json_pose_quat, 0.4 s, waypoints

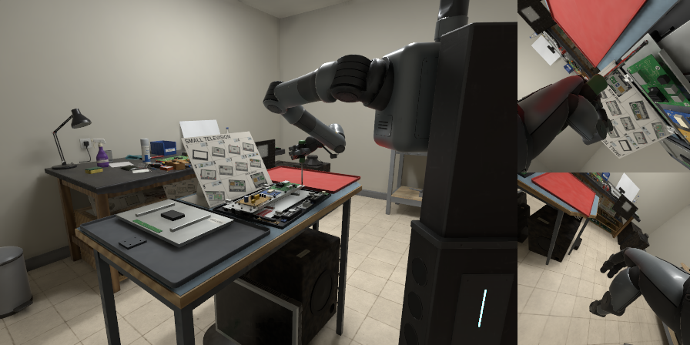R 470 -516 184, 0 0 -100, 84 55 0, 63, tips 16 7 123, 27 86 125, 6 86 125, -16 86 121. L 538 342 169, -35 91 -22, -89 -25 38, 0, tips 23 -35 94, 24 -41 68, 6 -39 66, -13 -37 59. Base. Camera -683 453 370, 98 1 -22, 1 -100 -1
{"right": {"position": [0.470, -0.516, 0.184], "rotation": [0.000, 0.477, 0.879, 0.000], "gripper": 0.063, "thumb": [0.016, 0.007, 0.123], "index": [0.027, 0.086, 0.125], "middle": [0.006, 0.086, 0.125], "ring": [-0.016, 0.086, 0.121]}, "left": {"position": [0.538, 0.342, 0.169], "rotation": [0.245, -0.544, 0.561, 0.574], "gripper": 0.000, "thumb": [0.023, -0.035, 0.094], "index": [0.024, -0.041, 0.068], "middle": [0.006, -0.039, 0.066], "ring": [-0.013, -0.037, 0.059]}, "base": [0.000, 0.000, 0.000]}

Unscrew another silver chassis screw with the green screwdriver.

{"right": {"position": [0.470, -0.516, 0.183], "gripper": 0.062, "thumb": [0.017, 0.008, 0.123], "index": [0.027, 0.085, 0.125], "middle": [0.006, 0.087, 0.125]}, "left": {"position": [0.510, 0.327, 0.170], "rotation": [0.108, -0.656, 0.420, 0.618], "thumb": [0.023, -0.036, 0.094], "index": [0.024, -0.041, 0.066], "middle": [0.006, -0.042, 0.061]}}
